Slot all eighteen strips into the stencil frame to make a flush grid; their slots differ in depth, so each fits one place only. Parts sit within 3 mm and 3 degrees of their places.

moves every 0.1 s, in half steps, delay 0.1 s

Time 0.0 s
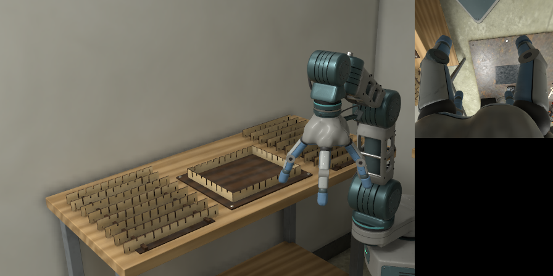C522 R561637530500600500476500403160t500407658i593500658m500593658r407500658e602610576

hold
R500496500
R500488500e500488500
R500476500e501474501
R500466500e501462501
R500456500e499458499
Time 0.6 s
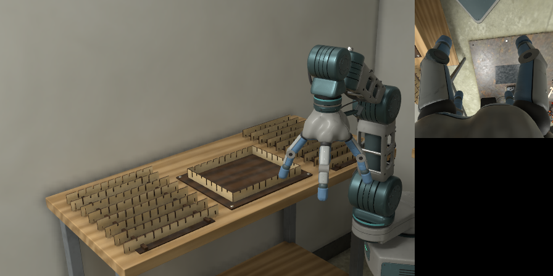C522 R561633530500600500476500403160t500407658i593500658m500593658r407500658e601607576

R500446500e499458496
R501446501e501456496
R500450500e503456500
R500454500e501456501
R499452501e501456501
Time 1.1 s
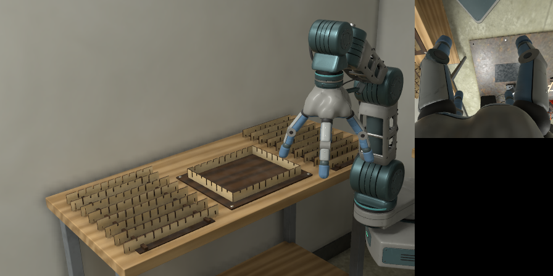C522 R561619530500600500476500403160t500407658i593500658m500593658r407500658e601596575

R500454500e501456501
R500454500e499456501
R500454500e501456501
R500452500e501456501
R501452501e501456501
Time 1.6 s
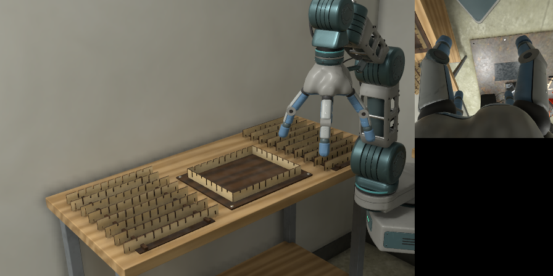C522 R561607530500600500476500403160t500407658i593500658m500593658r407500658e601583575

R499456501e499456501
R500454500e500456500
R500454500e500456500
R500458500e499456501
R500468500e501458507
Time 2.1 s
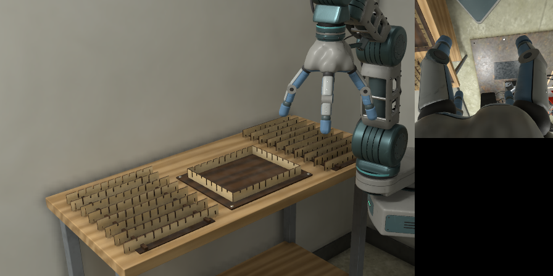C522 R561595530500600500476500403160t500407658i593500658m500593658r407500658e601571575

R500480500e503472506
hold
hold
hold
hold
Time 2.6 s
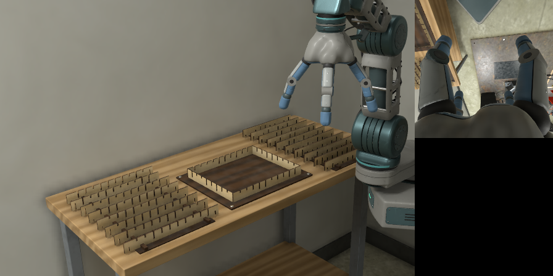C522 R561591530500600500476500403160t500407658i593500658m500593658r407500658e602565576

hold
B500500497
B500500491
B500500484
B500500478
R499500501 B500500472
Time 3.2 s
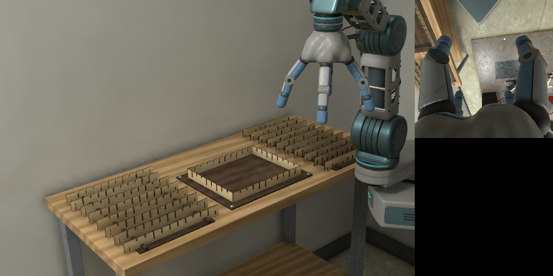C522 R559591533500600500474500404160t500407658i593500658m500593658r407500658e601565577

B500500467
B500500462
B500500457
B501500451
R500500503 B501500447
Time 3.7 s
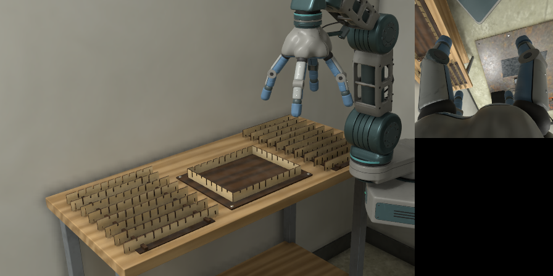C522 R550591546500600500461500408160t500407658i593500658m500593658r407500658e598565584

B500500443
B500500439
B500500434
B500500431
B500500428
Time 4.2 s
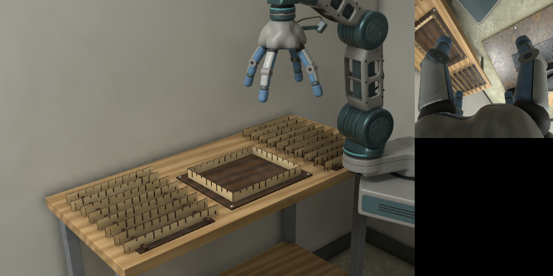C522 R540591572500600500441500419160t500407658i593500658m500593658r407500658e595565598

R501498501 B501500425
B501500422
B500500420
B500500418
B501500417
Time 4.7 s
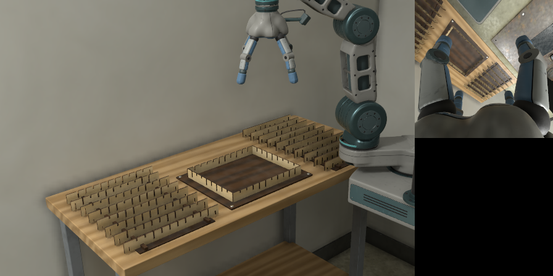C522 R536591607500600500420500440160t500407658i593500658m500593658r407500658e596565615

B501500417
B500500416
B500500416
B500500417
B500500418
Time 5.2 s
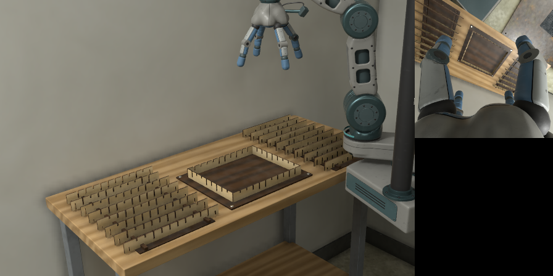C522 R543591644500600500405500468160t500407658i593500658m500593658r407500658e603565633

B501500419
B501500421
B500500423
B500500426
B500500429
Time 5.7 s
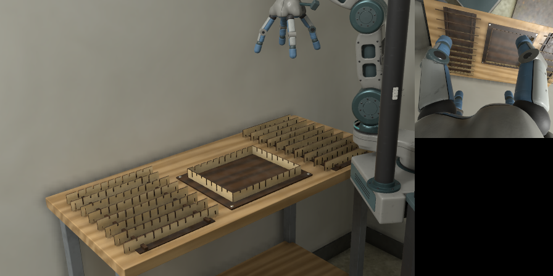C522 R561591676500600500400500499160t500407658i593500658m500593658r407500658e615565648

B501500433
R500500500 B501500437
B500500441
B500500445
B500500450
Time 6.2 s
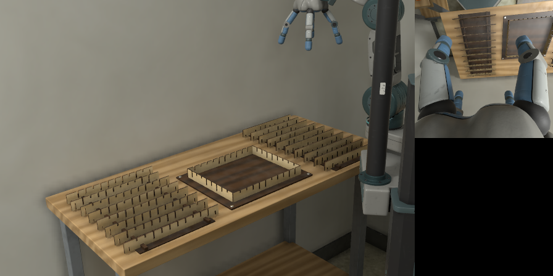C522 R583591698500600500403500524160t500407658i593500658m500593658r407500658e628565656

R500500500 B500500455
B500500460
B500500465
B500500471
B501500477
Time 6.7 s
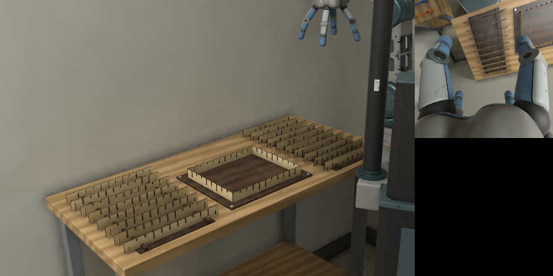C522 R600591708500600500408500540160t500407658i593500658m500593658r407500658e637565660

R499500499 B501500482
B500500488
B500500494
R499498499 B498500501
B495500509
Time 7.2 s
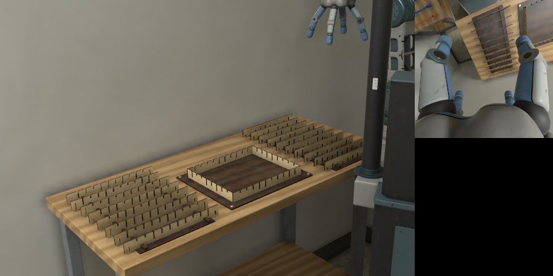C522 R606591711500600500411500546160t500407658i593500658m500593658r407500658e641565661

B491500519
B486500529
R497500497 B481499537
B476499544
B472499550
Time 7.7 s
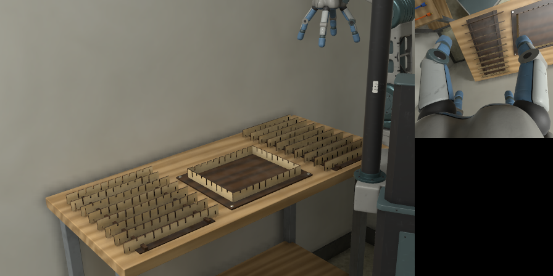C522 R595591702500600500408500539160t500407658i593500658m500593658r407500658e633565654

B469498556
B466498563
B463498567
R500498497 B461497571
B459497576
